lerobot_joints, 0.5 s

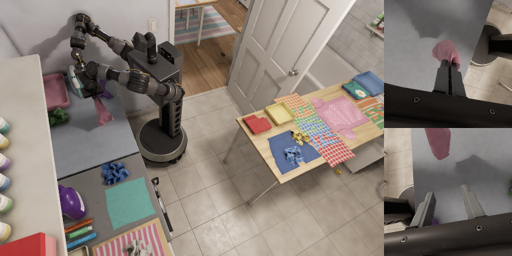R joints 138 65 -122 131 -44 24 -84, 430 -243 1078, 19 61 -77, 96 -29 0, 44. L joints 136 5 -110 85 -58 53 79, 485 -16 1179, -7 -25 -97, -97 25 0, 2. Torso joints 680. Base. Camera 760 974 2238, -45 -34 -83, -71 70 9
{"right_j1.pos": 137.9, "right_j2.pos": 64.8, "right_j3.pos": -122.3, "right_j4.pos": 130.8, "right_j5.pos": -43.9, "right_j6.pos": 24.3, "right_j7.pos": -84.4, "right_grip.pos": 40, "left_j1.pos": 136.5, "left_j2.pos": 5.0, "left_j3.pos": -109.8, "left_j4.pos": 85.4, "left_j5.pos": -58.0, "left_j6.pos": 52.6, "left_j7.pos": 78.7, "left_grip.pos": 2, "t1.pos": 679.6, "forward.pos": 0.0, "left.pos": 0.0, "turn_left.pos": 0.0}

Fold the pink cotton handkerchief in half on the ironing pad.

{"right_j1.pos": 137.4, "right_j2.pos": 63.9, "right_j3.pos": -121.9, "right_j4.pos": 130.8, "right_j5.pos": -43.4, "right_j6.pos": 23.8, "right_j7.pos": -83.7, "right_grip.pos": 40, "left_j1.pos": 136.4, "left_j2.pos": 5.0, "left_j3.pos": -109.9, "left_j4.pos": 85.4, "left_j5.pos": -58.0, "left_j6.pos": 52.7, "left_j7.pos": 78.7, "left_grip.pos": 3, "t1.pos": 679.5, "forward.pos": 0.1, "left.pos": 0.0, "turn_left.pos": 0.0}
